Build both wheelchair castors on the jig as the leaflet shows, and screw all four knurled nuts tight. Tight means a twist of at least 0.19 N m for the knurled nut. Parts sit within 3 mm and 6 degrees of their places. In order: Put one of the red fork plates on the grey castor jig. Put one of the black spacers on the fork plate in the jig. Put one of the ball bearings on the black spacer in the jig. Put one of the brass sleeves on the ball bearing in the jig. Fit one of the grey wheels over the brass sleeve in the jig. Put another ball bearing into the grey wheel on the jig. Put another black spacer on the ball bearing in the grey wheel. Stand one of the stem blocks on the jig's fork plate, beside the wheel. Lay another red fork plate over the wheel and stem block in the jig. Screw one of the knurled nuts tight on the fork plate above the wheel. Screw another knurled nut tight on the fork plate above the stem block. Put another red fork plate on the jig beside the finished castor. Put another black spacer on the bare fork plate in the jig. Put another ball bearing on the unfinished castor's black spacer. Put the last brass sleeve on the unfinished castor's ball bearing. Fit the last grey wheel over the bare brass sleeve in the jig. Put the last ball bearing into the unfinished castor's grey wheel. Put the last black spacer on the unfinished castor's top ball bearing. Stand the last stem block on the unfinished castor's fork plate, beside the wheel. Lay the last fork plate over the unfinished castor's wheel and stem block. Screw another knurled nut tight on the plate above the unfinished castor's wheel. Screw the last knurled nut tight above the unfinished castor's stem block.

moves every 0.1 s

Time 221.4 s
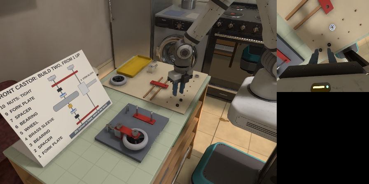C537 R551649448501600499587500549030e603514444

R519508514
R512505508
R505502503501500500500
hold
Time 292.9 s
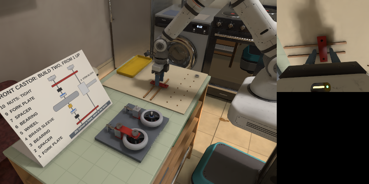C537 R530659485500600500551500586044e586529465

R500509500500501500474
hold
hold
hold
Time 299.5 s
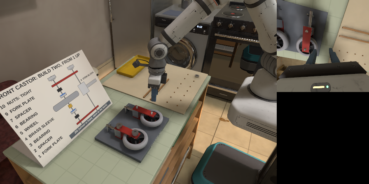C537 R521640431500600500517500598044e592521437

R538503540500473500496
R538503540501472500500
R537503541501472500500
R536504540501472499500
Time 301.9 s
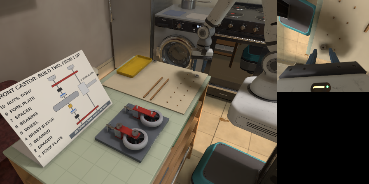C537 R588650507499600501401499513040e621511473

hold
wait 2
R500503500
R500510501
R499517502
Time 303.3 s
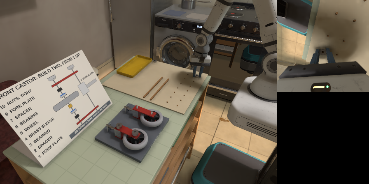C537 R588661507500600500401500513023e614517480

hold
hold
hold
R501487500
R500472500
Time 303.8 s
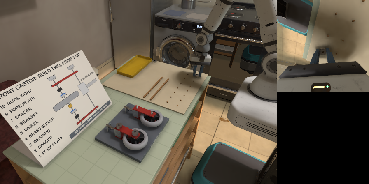C537 R588658507500600500401500513023e615516479

R497457495
R492451488
R482457478
R473470468
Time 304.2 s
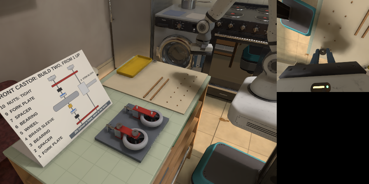C537 R583640501499600501401499513023e625507466

R467486461
R464497456
R464502452
R463502451
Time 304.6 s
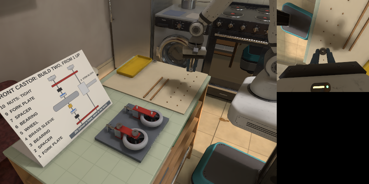C537 R569638483500600501401500513023e622507457

R463501450
R463499451
R462500451
R461500452
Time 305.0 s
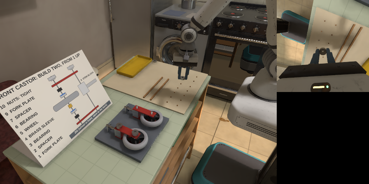C537 R554638463500600501401500513023e615508450

R462501452
R463502452
R463501452
R463500453
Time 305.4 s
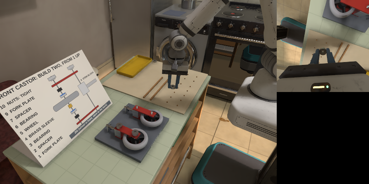C537 R540638443500600501401500513023e606512443

R465500453
R468501453
R466501454
R463501456
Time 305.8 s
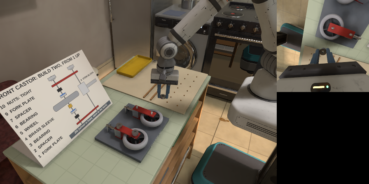C537 R526638424500600501401500513023e597517435

R465505460
R471509465
R480510475
R488507485
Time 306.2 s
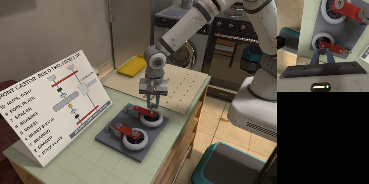C537 R515641412500600501401500513023e588525428

R495504493
R499501498
hold
hold
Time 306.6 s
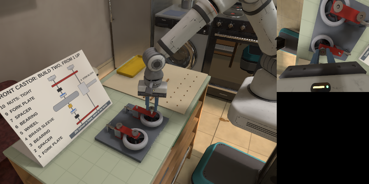C537 R515642411500600500401499513023e587526427

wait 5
R501501500
R502502499
R502504499
R501505499
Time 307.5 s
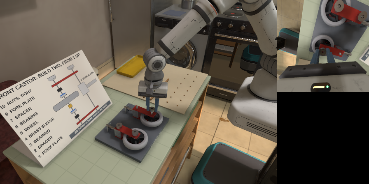C537 R515643410500600500401499513023e587526427

R500505500
R500505500
R500505500
R501506500
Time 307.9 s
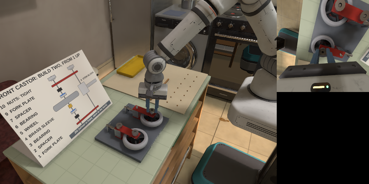C537 R515645410499600500401499513023e586527426

R501505500
R500500500
hold
hold
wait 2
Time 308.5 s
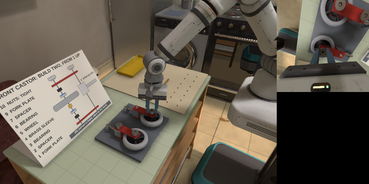C537 R515645410499600500401499513023e585527426

R500500500500523500500
R501499500500545500500
R501499500500557500500
R501499500500558500500
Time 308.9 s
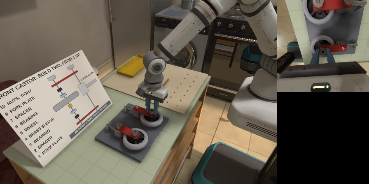C537 R515645410500600501419499559023e586527426

R501499500500558500500
R500499500500558500500
R500499500500558500500
R500499500500558501500
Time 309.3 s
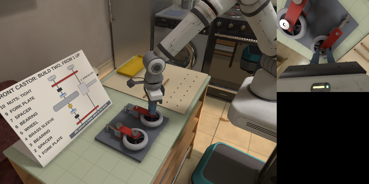C537 R515645410500600501488499599023e585528426

R500499500500558501500
R500499500500558501500
R500500500500558500500
R500500500500558500500
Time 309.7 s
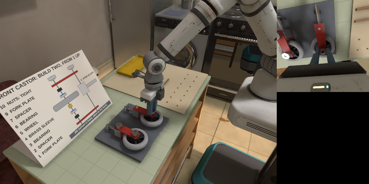C537 R515645410500600501564499577023e585528426

R500500500500558501500
R500500500500558501500
R500500500500558501500
R501500500500558501500
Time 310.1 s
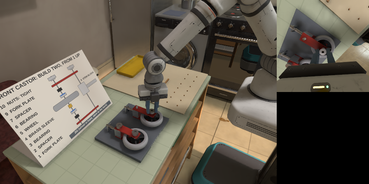C537 R515645410500600500600500506023e585528426

R500500500500558501500
R500500500500558501500
R500500500500559501500
R500501500500555501500
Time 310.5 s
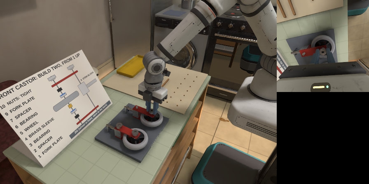C537 R515645410500600500573500431023e585528426

R500500500500535501500
R500500500500514501500
hold
hold
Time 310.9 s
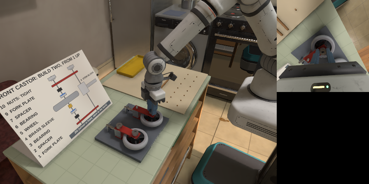C537 R515645410500600500548500412023e585527426

R500501500500498500515
R501501500500493500511
R501501500500473500500
R500500500500452500500
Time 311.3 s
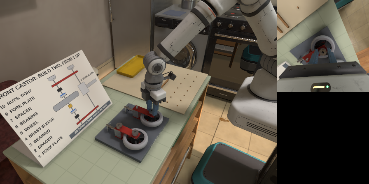C537 R515646410500600500560500420034e585528426

R500499500500440500500
R500499500500438500500
R500500499500438500500
R500500499500438500500
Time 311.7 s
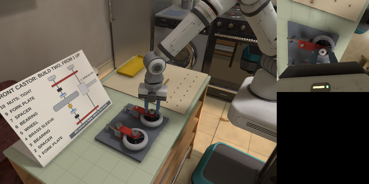C537 R515645410500600500600500493034e585527426

R500500500501438500500
R500499501501438500500
R500499500500438500500
R500500500500438499500
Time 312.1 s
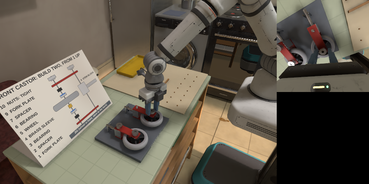C537 R515645410500600501569500572034e586527426

R500500500500438499500
R500500500500438500500
R500499500500438500500
R500499500500438500500
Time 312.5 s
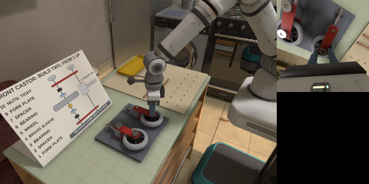C537 R515645410500600501489499599034e586527426

R499499500500438500500
R499500500501438500500
R500499500501438500500
R500500500500438500500
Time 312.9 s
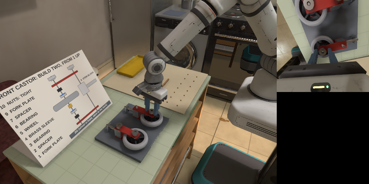C537 R515645410499600501417499555034e585527426

R500500500500438500500
R500501500500438500500
R501500500501438500500
R501500500501438500500
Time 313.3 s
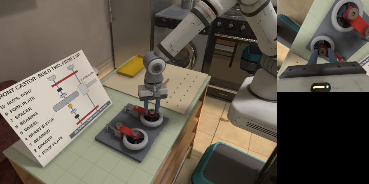C537 R515645410499600500404499472034e585528426

R500500500500438500500
R500500500500438499500
R500500501500438499500
R501500501500442500479
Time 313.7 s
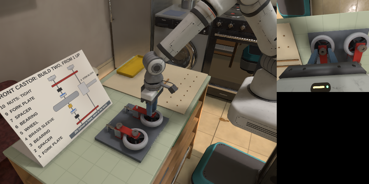C537 R515645410500600500460500408034e585528426

R501500500500460500500
R500500500500485500500
R500500500500519500500
R500500501500546501500
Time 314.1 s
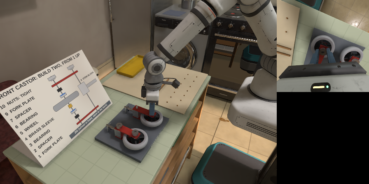C537 R515645410500600500484500401025e585528426

R500500500500560501500
R500500500500563500500
R500500500500563500500
R500500500500563500500
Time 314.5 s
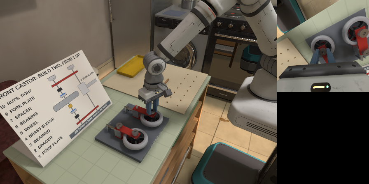C537 R515645410499600500415500448024e585528426

R500500500500563500500
R500500500500563501500
R500500500500563501500
R500500500500563501500
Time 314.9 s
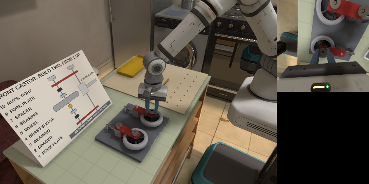C537 R515645410500600501406499533024e585528426

R500500500499563501500
R500500500500563501500
R500500500500563500500
R500500499500563500500
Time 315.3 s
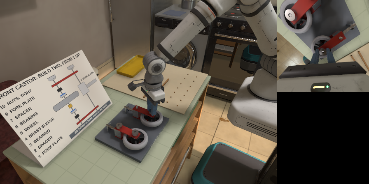C537 R515646410500600501466499594024e585528426

R500500499500563501500
R500499499500563501500
R500499499500563500500
R500499499500563500500
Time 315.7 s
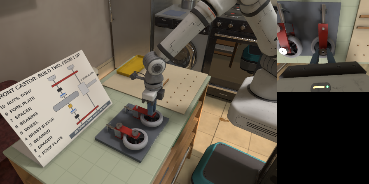C537 R515646410500600501551499586024e585528426

R501499499500563501500
R501499499500563501500
R501499499499563500500
R501499499499563500500
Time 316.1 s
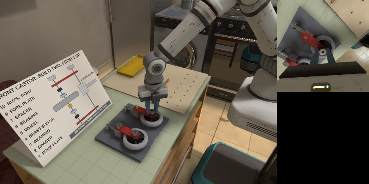C537 R515646410500600501599499514024e585528426

R500499499499563501500
R500499499500563501500
R500499499500563501500
R500499499500559501500
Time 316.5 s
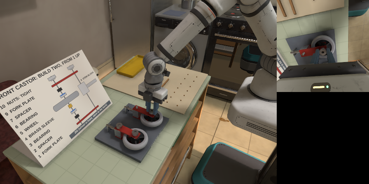C537 R515646410500600500574500432024e585528426

R500499499500538501500
R500499499500516500500
hold
hold
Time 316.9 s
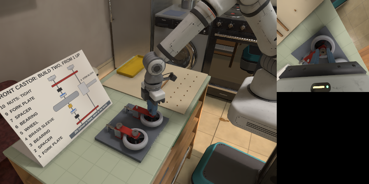C537 R515646410500600500546500411024e585528426

R500499499500497501515
R500499499500492501510
R500499499500472500500
R500499500500451500500
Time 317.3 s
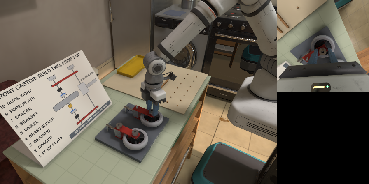C537 R515645410500600500560500420034e585528426

R500500500500440500500
R500501500500438500500
R500501500500438499500
R500500501500438499500
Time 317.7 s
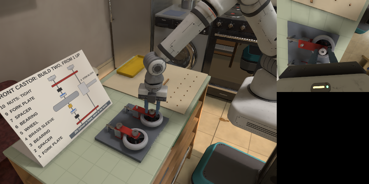C537 R515646410500600500600500493034e585528426

R500500501500438500500
R501500500500437500500
R500500500500437500500
R500499500500438500500
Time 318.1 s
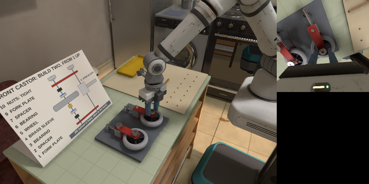C537 R515646410500600500569500572034e585528426

R500499500500438500500
R501500500501438500500
R500500500501438500500
R500500500500438500500
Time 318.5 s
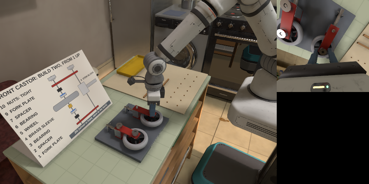C537 R515646410500600501489499599034e585528426

R500500500500437499500
R501500500500437500500
R500499500500438500500
R500499500500438500500
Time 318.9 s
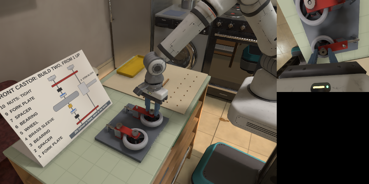C537 R515646410499600500416499555034e585527426

R499499500501438500500
R499500500501438500500
R500499501500438500500
R500500501500437500500
